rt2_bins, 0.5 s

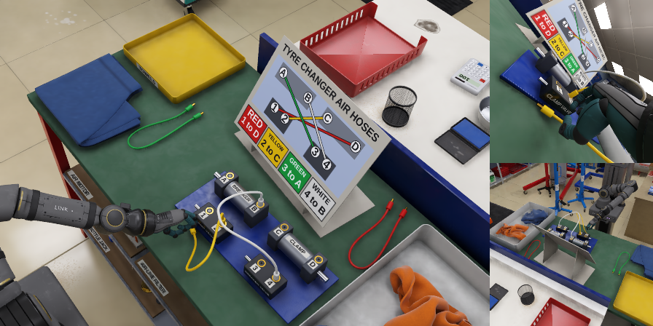R 495 41 47, 36 -29 -89, 85 -28 43, 6, tips 15 26 90, 15 54 92, 5 36 62. Base. Camera 95 -594 1315, 41 45 -80, 77 -63 4

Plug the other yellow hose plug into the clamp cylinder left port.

0 132 124 122 144 117 131 234 128 128 128 128 128 128 128 128 128 128 128 128
